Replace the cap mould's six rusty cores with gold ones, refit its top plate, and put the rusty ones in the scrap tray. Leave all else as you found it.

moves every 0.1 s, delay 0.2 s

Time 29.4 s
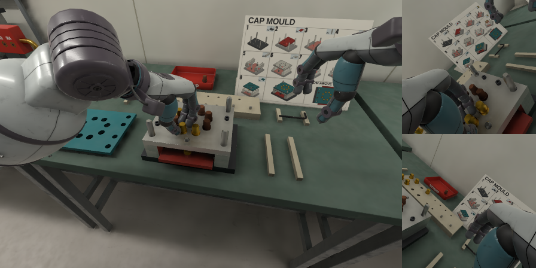C545 R561554330499599512492488599070t522513653i533603655m509603654e663527242 L488573334505599511443512419014t521459651i534424654m509426653e371580296

L515485511499513499500t501502501i500498501
L521493516499516499500m500497501
L524499518499517499500t501502501
L525501518499517499500
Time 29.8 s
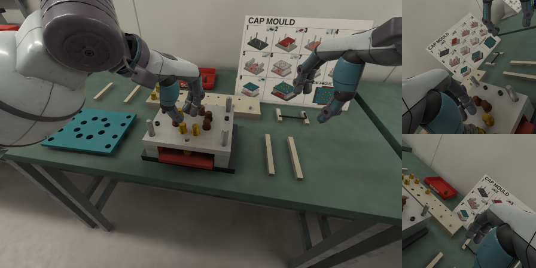C545 R561554330499599512492488599070t522513653i533603655m509603654e663527243 L490566335506599510435511424015t520459652i534423655m509424654e374576301

L524502517500517498500t500501500m500499500
L520504515500515498500
L512510510500508499500
L505513505
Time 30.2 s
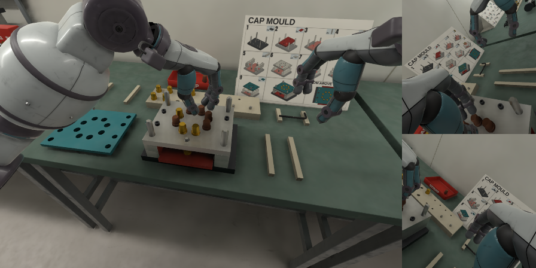C545 R561554330499599512492488599070t522513653i533603655m509603654e663527242 L501565343509599507417511445019t521462653i534422655m509422654e382578306

L501509501
hold
hold
hold
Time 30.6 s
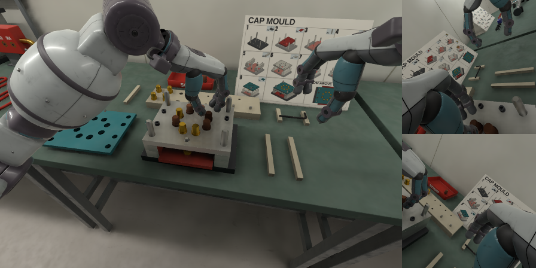C545 R561554330499599512492488599070t522513653i533603655m509603654e663527242 L505569346510599506414512451020t521462653i534422655m509422654e385580306

L500511501500501500500t500498500i500503500m500502500e495503496
L500520502t500496500i500506500m500505500
L499517501t500496500i500506500
Lt500499500i500506500m500505500
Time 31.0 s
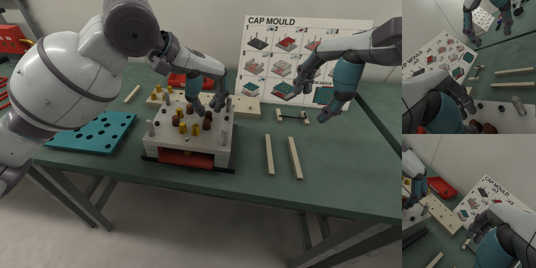C545 R561554330499599512492488599070t522513653i533603655m509603654e663527242 L505570346510599506413512451019t521461653i534423655m509422654e384581306

L501501500t500501500i499501499m500505500
Lt500502500i499501499m500505500
Lt501494499i499505499m500500499
Lt501488497i499507498m500501498
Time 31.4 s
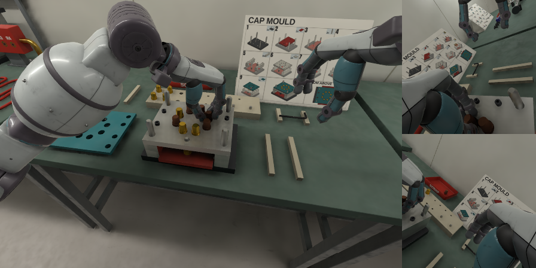C545 R561554330499599512492488599070t522513653i533603655m509603654e663527242 L505574346510599506413512452012t521459653i534428656m509428655e383583304

L499500500t502484495i499509497m499504497
L499497501
L500489501t502489497i499507498
L501481501t501491498m500503499
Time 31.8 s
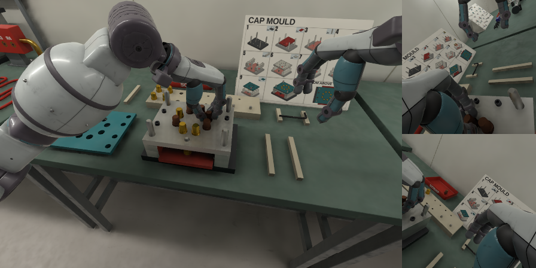C545 R561554330499599512492488599070t522513653i533603655m509603654e663527242 L505575346510599506413512452009t521458653i534429655m509429654e383583304

L500472502t501490498i498507498m500504499
L499468505t501491498i498506498m500503499
L497468517
L495474532t502489497i498507498m500504498
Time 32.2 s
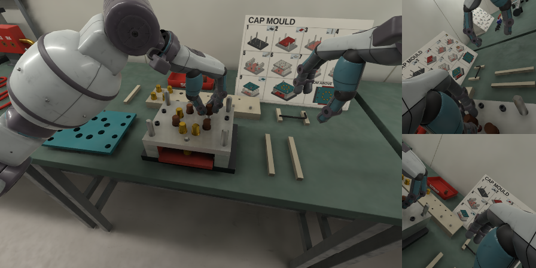C545 R561554330499599512492488599070t522513653i533603655m509603654e663527242 L505568346510599506413512452008t521458653i535429655m508429654e384579307

L494484546t502488496i498508497
L493494554t502487496
L492500558m500505498
L492503559
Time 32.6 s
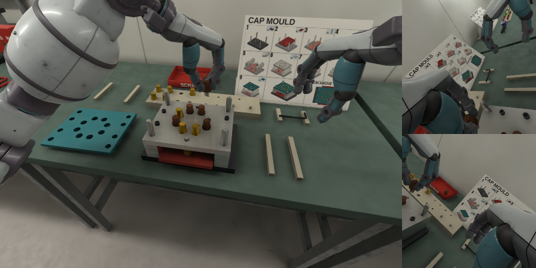C545 R561554330499599512492488599070t522513653i533603655m509603654e663527243 L503557358510599506413512452008t521457653i534429655m508429654e388572312

L491507557
L491511554
L491516552e512497506
L492519551e513497507
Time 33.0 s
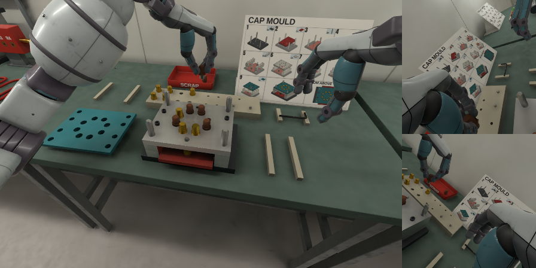C545 R561554330499599512492488599070t522513653i533603655m509603654e663527242 L501557380510599505413511452008t521457653i534429655m509429654e395570316

L492521552e516497508
L492522552e519498509
L492523552e521496509
L492523552e524494510
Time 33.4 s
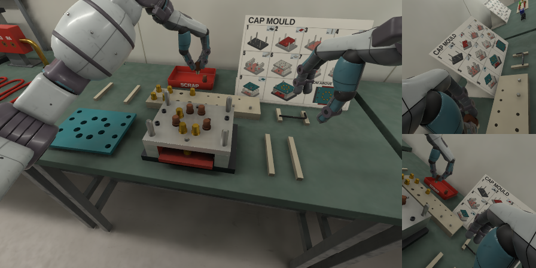C545 R561554330499599512492488599070t522513653i533603655m509603654e663527243 L497565404511599505413511452008t521457653i534429655m509429654e401568319

L492523551e527491511
L492522548e529489511
L494517539e525488509
L497511527
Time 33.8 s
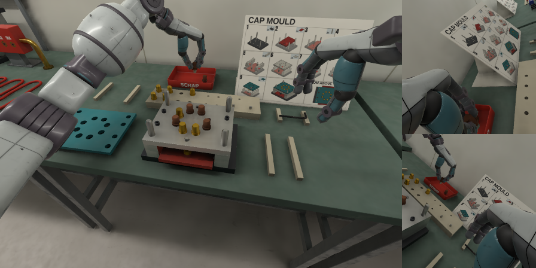C545 R561554330499599512492488599070t522513653i533603655m509603654e663527243 L494575426511599504413512452008t521457653i534429655m509429654e412565324

L498506514
hold
hold
hold
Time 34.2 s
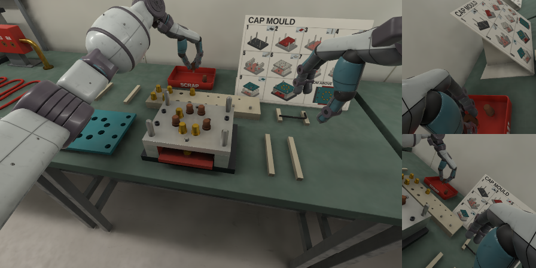C545 R561554330499599511492489599070t522513653i533603655m509603654e663527242 L492580438511599505413512452008t521457653i534429655m509429654e421561327

L501506500
L502512499
L501518499
L500519499
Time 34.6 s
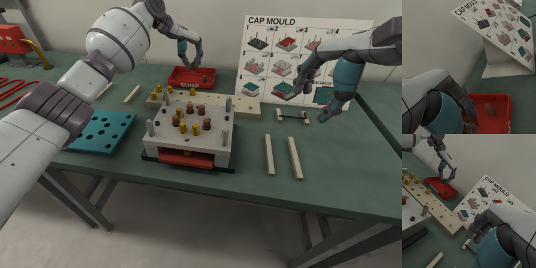C545 R561554330499599512492488599070t522513653i533603655m509603654e663527242 L492581438510599506413512452008t521457653i534429655m509429654e421561327

L500518499
L501514499
L500508500
hold
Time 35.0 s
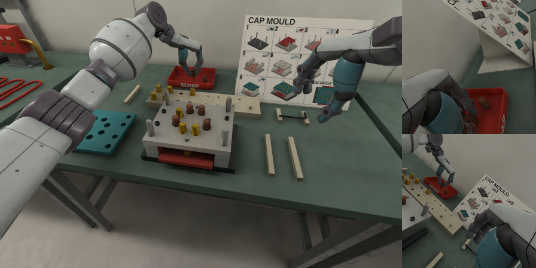C545 R561554330499599512492488599070t522513653i533603655m509603654e663527242 L492589438510599506413512452008t521457653i534429655m509429654e420566326

hold
hold
L500502500t501494498i499504499m500502499
L500504500t499500500i500501500m500501500
L501504500t500501500i500499500m500499500
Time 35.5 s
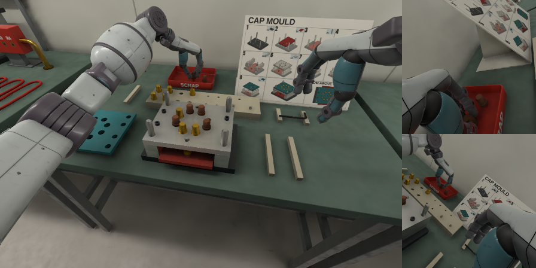C545 R561554330499599512492488599070t522513653i533603655m509603654e663527242 L492591438510599506413512452008t521457653i534429655m509429654e420567325

L501502500m500499500
Lt500501500i500499500m500498500
L500498500i500499500
L500491500t500504500i500495500m500495500
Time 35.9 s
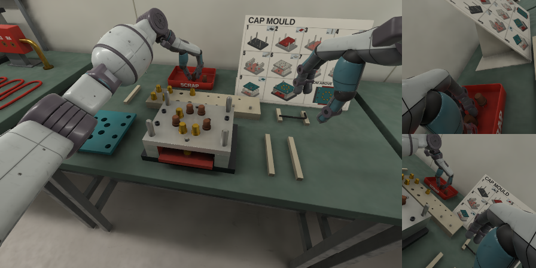C545 R561554330499599512492488599070t522513653i533603655m509603654e663527242 L493592438510599506413512452011t521459653i535428655m509428654e420568325

L500482500
L499472498
L497467495t501500500i499498500
L491475486e481495496
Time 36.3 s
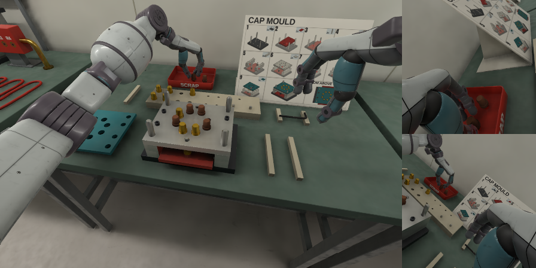C545 R561554330499599511492488599070t522513653i533603655m509603654e663527242 L493589438510599506413512452019t521463653i535424655m509423654e420566326

L485488475i499499499m500499500e468508489
L478497464e458518482
L475499457499500499500e454521478
L473499454
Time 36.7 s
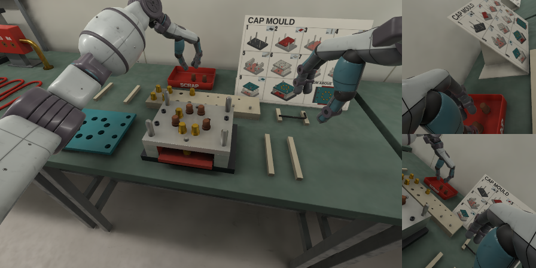C545 R561554330499599512492488599070t522513653i533603655m509603654e663527242 L489578432510599506413512451020t521463653i534422655m509422654e413564324

L473501454
L472502454
L473503454
L475505457
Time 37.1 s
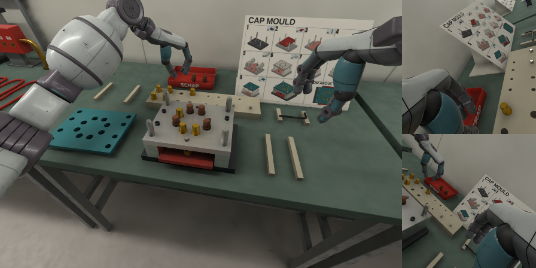C545 R561554330499599512492488599070t522513653i533603655m509603654e663527242 L478578414510599507414513451021t522463653i533421654m509422654e394573314

L480508463
L487514476
L494517489e489506488
L499513497
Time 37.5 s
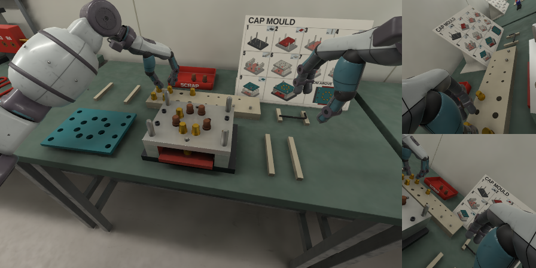C545 R561554330499599512492488599070t522513653i533603655m509603654e663527242 L468580397511599507414513451021t522463653i533421654m509422654e378579303

hold
hold
hold
L500509499t500497500i500502500m500503500
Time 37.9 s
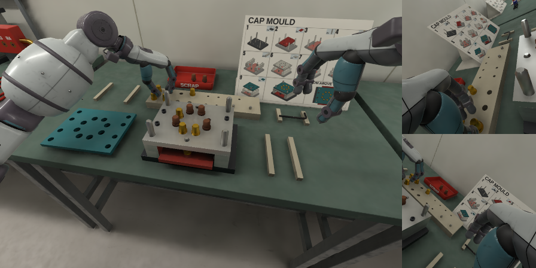C545 R561554330499599511492488599070t522513653i533603655m509603654e663527242 L466585394511599506414512451021t522463653i533421654m509422654e375580299

L501517499t500495500i500504500m500505500
L501514500
L500505500t500496500i500504500m500505500
L500500500t500501500i500502500m500505500
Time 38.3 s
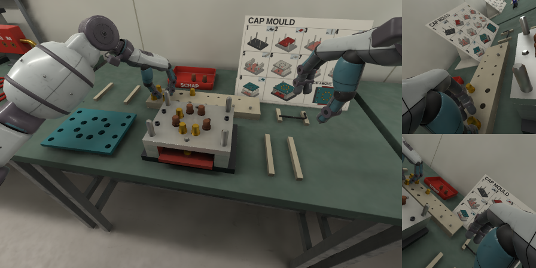C545 R561554330499599512492488599070t522513653i533603655m509603654e663527242 L467588394511599506414512451016t522460653i534423654m509424654e375582299

Li500499500m500505500
Lt500496499i500501499m500500499
Lt501489497i499504499m500501498
Lt500491498
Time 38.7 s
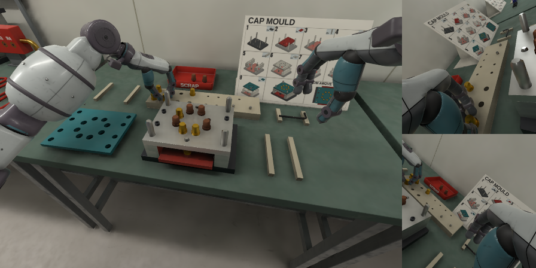C545 R561554330499599512492488599070t522513653i533603655m509603654e663527242 L467589394511599506413512451012t522460653i534425655m509430655e375583298

L501497500t501492498i499505499m500503499
L501489500t501492498i499506498
L501480500m500504499
L501471499i499506498
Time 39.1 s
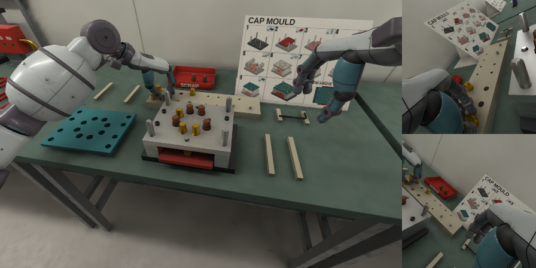C545 R561554330499599512492488599070t522513653i533603655m509603654e663527242 L467589394511599506413512451009t521457653i534425655m509429654e375582298

L502464497t501490497
L506455493t502488497i499507498m500504498
L511451487t502487496
L519455478e503480511
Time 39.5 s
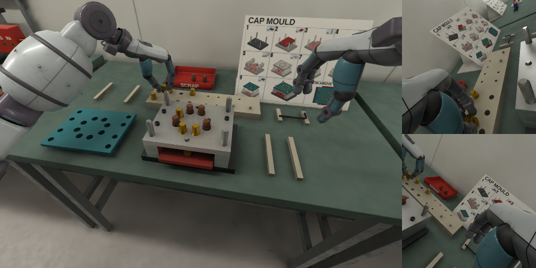C545 R561554330499599511492488599070t522513653i533603655m509603654e663527242 L467578393511599506414512451009t521457653i534426654m509430654e376578301

L525464469i499508497
L531476463
L534486459
L536495456
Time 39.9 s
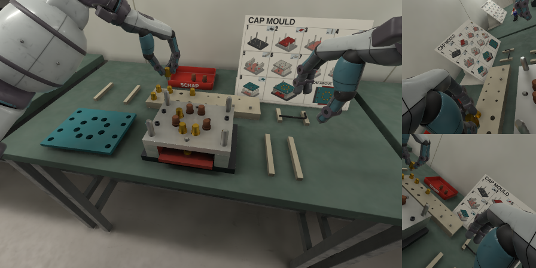C545 R561554330499599511492489599070t522513653i533603655m509603654e663527242 L474559384511599506414512451008t521456653i534425654m509431654e377570306

L536499455
L537501455
L537500457
L535503460
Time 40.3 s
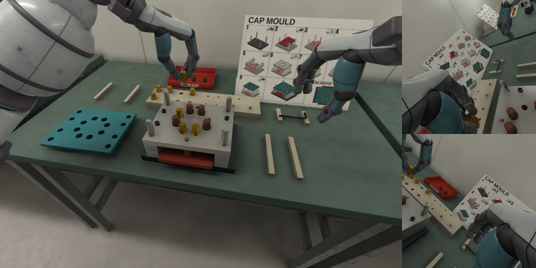C545 R561554330499599511492489599070t522513653i533603655m509603654e663527242 L489556366510599506414512451007t521456653i534426654m509431653e380571307

L531506465
L520514476
L509519488
L502514497
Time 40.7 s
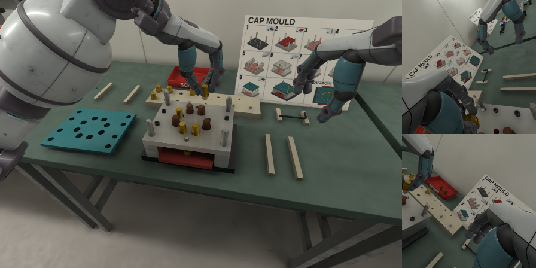C545 R561554330499599511492489599070t522513653i533603655m509603654e663527243 L503557349510599506414512451007t521456653i534426654m509431653e385573310

L500505500e497501498
hold
hold
L498507499
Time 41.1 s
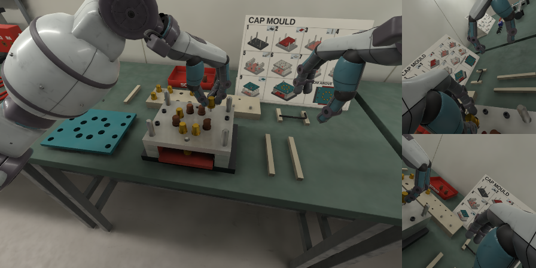C545 R561554330499599511492488599070t522513653i533603655m509603654e663527242 L506563346511599506414512451007t521456653i535426654m509431653e386576309

L496514499499500500500
L496517499
L498515500499500499500
L499514500
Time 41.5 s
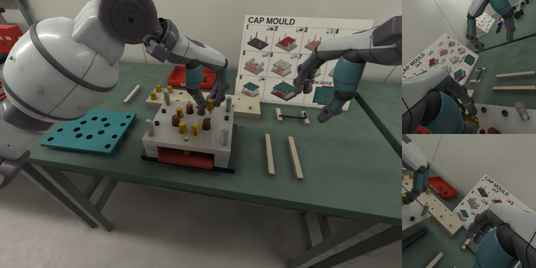C545 R561554330499599512492488599070t522513653i533603655m509603654e663527242 L505565346511599505414512451007t521456653i535426654m509431653e384577307

L499512500
L500508500
Li498506499
Li498506499
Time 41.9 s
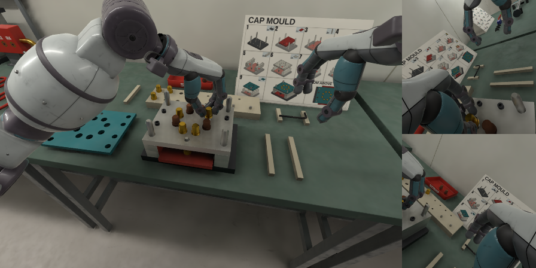C545 R561554330499599512492488599070t522513653i533603655m509603654e663527242 L504571346511599504414512451004t521454652i534427654m509432653e382581304

Li498507498
L500500500t501494498i499506498
L500503500t500499500i500502500m500501500
L500506500t500501500i500499500m500499500
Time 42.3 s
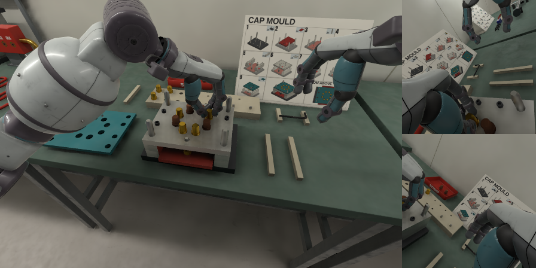C545 R561554330499599512492488599070t522513653i533603655m509603654e663527242 L504572346511599504414512451002t522452651i534426655m509433653e382581304

L500506500t500501500
L500504500i500499499m500498500
Lt501500500m500497501
Lt501502500i500498500m500495501
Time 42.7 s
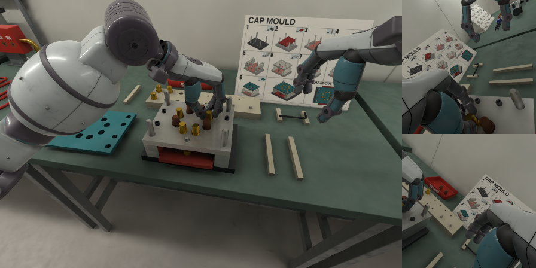C545 R561554330499599512492488599070t522513653i533603655m509603654e663527242 L504574346512599504414512451005t521454652i534424655m509433652e382582304

Lt501503500i499497500m500494501
Lt501502499
Li500499500
L500498500i500501500m500501500
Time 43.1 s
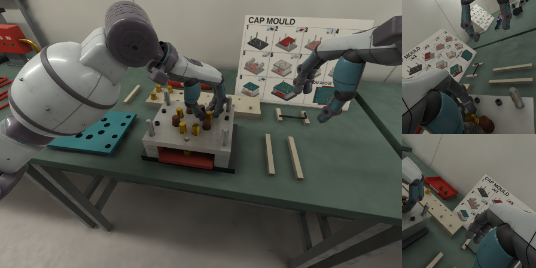C545 R561554330499599512492488599070t522513653i533603655m509603654e663527242 L504574346512599504414512451012t521457652i534421655m509428653e382582303

L500492499t500499500
L500486499500501500500
L500484500500504500500
L500486500500508500500t499501501m500498500
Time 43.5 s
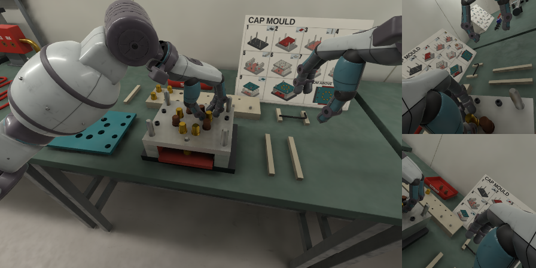C545 R561554330499599512492488599070t522513653i533603655m509603654e663527242 L504573346512599504414512451014t522458651i534421655m509427653e382582304

L500489499500512500500t499503501m500496500
L499491498500516500500t500504501m500496501
L499492496501517500500t500503501m500497501
L500494494501517500500t500502501
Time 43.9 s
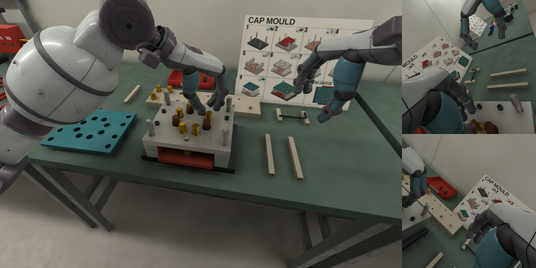C545 R561554330499599512492488599070t522513653i533603655m509603654e663527242 L504567345512599503409512461015t521458652i534421655m509425653e383579306

L500497492500518500500
L499499491500518500500t500501500
L499500491500518500500
L499501492500517501500
